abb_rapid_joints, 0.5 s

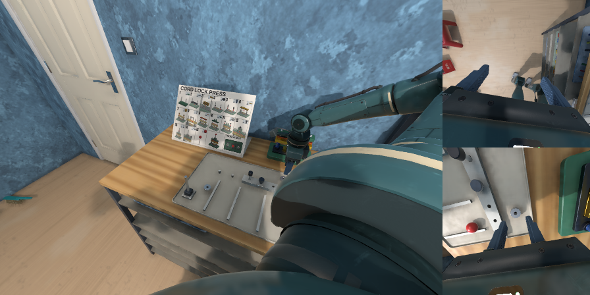R joints 27 112 -63 108 101 -53 -28, 253 -554 900, 0 0 -100, 43 -90 0, 40. L joints 98 75 -79 129 94 -99 63, 365 301 1076, 17 3 -98, 17 -99 0, 110. Torso joints 416. Base. Head -42 38. Camera 93 -58 1356, 58 -53 -62, -67 -74 0
T_ROB_R: MoveAbsJ [27.3,112.2,-62.7,107.8,101.3,-53.2,-28.2], vmax, fine, tool0;
T_ROB_R: g_MoveTo 39.9;
T_ROB_L: MoveAbsJ [97.6,74.8,-78.6,128.6,94.3,-99.0,63.5], vmax, fine, tool0;
T_ROB_L: g_MoveTo 109.5;
Set_torso [416.0];
Set_base [0.0,0.0,0.0];
Set_head [-42.0,38.1];

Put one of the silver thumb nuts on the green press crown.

T_ROB_R: MoveAbsJ [25.0,107.5,-65.0,105.5,97.5,-49.0,-26.2], vmax, fine, tool0;
Set_base [0.0,-0.1,0.0];
Set_head [-41.9,38.1];
